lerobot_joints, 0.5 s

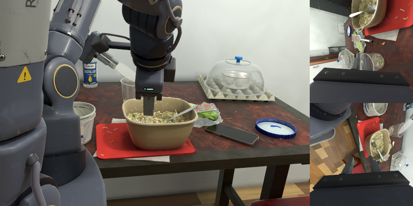R joints -62 21 -9 118 11 28 55, 274 140 984, 11 53 -84, 17 82 54, 46. L joints 51 30 -58 88 74 101 -48, 231 613 944, 80 -24 -55, -54 11 -83, 8. Torso joints 455. Camera 165 -422 1201, 20 91 -36, 98 -19 5
{"right_j1.pos": -61.9, "right_j2.pos": 21.0, "right_j3.pos": -8.8, "right_j4.pos": 118.2, "right_j5.pos": 11.4, "right_j6.pos": 27.7, "right_j7.pos": 55.4, "right_grip.pos": 41, "left_j1.pos": 51.2, "left_j2.pos": 30.4, "left_j3.pos": -58.4, "left_j4.pos": 88.3, "left_j5.pos": 74.0, "left_j6.pos": 100.6, "left_j7.pos": -48.0, "left_grip.pos": 7, "t1.pos": 454.9}

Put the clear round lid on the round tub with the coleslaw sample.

{"right_j1.pos": -62.0, "right_j2.pos": 21.0, "right_j3.pos": -8.8, "right_j4.pos": 118.2, "right_j5.pos": 11.3, "right_j6.pos": 27.7, "right_j7.pos": 55.5, "right_grip.pos": 41, "left_j1.pos": 58.9, "left_j2.pos": 36.1, "left_j3.pos": -47.1, "left_j4.pos": 99.1, "left_j5.pos": 103.1, "left_j6.pos": 95.9, "left_j7.pos": -53.3, "left_grip.pos": 0, "t1.pos": 454.9}
